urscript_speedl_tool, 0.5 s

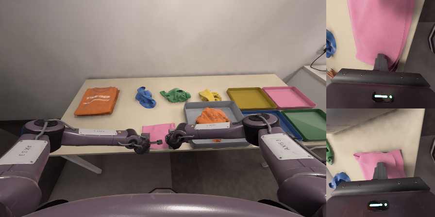R 50 737 357, 0 86 51, 0 51 -86, 0. L -110 738 333, 0 86 51, 1 51 -86, 0. Base. Head 0 50. Camera 756, -1 77 64, 100 1 0

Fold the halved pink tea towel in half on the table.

speedl(in_tool([0.000, 0.048, -0.028, 0.00, 0.00, 0.00]), a=5) # right
rq_move(255) # right
speedl(in_tool([0.002, 0.033, -0.020, 0.00, 0.00, 0.00]), a=5) # left
rq_move(255) # left
set_base([0.000, 0.000, 0.000])
set_head([0.00, 0.00])
